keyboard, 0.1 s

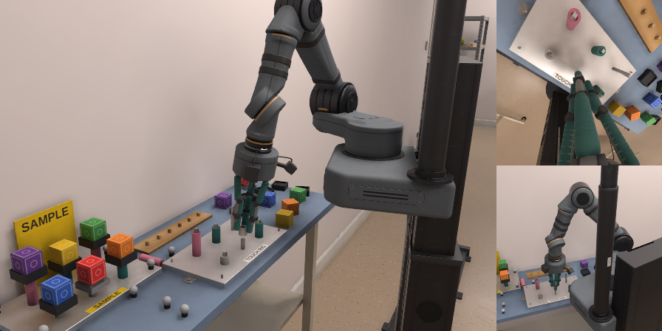R -9 461 1024, -16 98 8, -79 -17 59, 20. Base. Camera 543, 0 29 96, 100 0 0

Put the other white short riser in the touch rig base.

> x20
